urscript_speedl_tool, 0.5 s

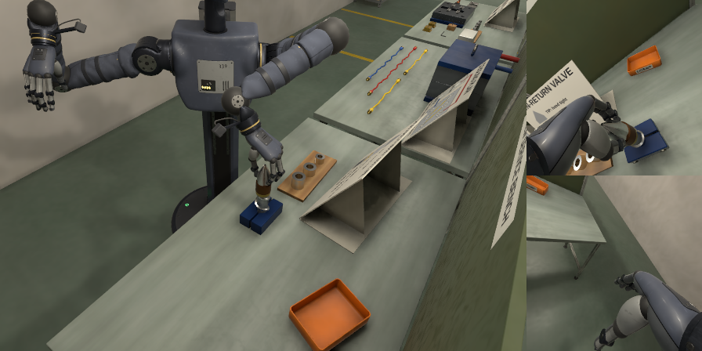R -570 552 934, 0 100 0, 5 0 -100, 96, tips 15 -12 123, 21 106 124, 4 106 125, -13 107 122, -28 104 102. L 37 666 748, 0 100 0, -86 0 51, 28, tips 15 -24 124, 24 -66 125, 6 -67 125, -10 -43 56, -22 -42 51. Base. Camera 838, 3 66 75, 100 -5 0

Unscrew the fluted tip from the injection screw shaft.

speedl(in_tool([0.000, 0.000, 0.000, 0.00, 0.00, 0.00]), a=5) # right
rq_move(0) # right
set_thumb([0.000, 0.000, 0.000]) # right
set_index([0.000, 0.000, 0.000]) # right
set_middle([0.000, 0.000, 0.000]) # right
set_ring([0.000, 0.000, 0.000]) # right
set_little([0.000, 0.000, 0.000]) # right
speedl(in_tool([0.000, 0.001, -0.001, 0.00, 0.01, -0.17]), a=5) # left
rq_move(157) # left
set_thumb([-0.005, 0.069, 0.019]) # left
set_index([0.006, -0.039, 0.009]) # left
set_middle([0.000, -0.039, 0.012]) # left
set_ring([0.000, 0.000, 0.000]) # left
set_little([0.000, 0.000, 0.000]) # left
set_base([0.000, 0.000, 0.000])
